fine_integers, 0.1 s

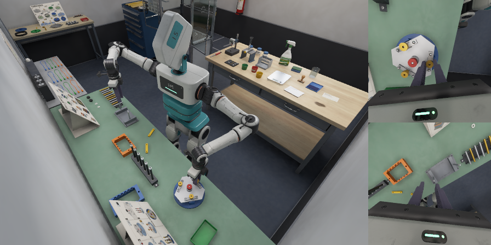R 355 -295 1111, 0 0 -100, -77 -64 0, 37. L 414 436 929, 0 0 -100, -100 -9 0, 24. Base. Camera 863 730 1935, -53 -46 -71, -65 76 0
35511,-29485,111065,-28394,13373,-11,3681,41366,43620,92857,-23150,21200,-23,2388,0,0,0

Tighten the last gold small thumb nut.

35489,-29460,111065,-28395,13373,-10,3681,41351,43630,92873,-17784,25872,-32,0,-11,0,0
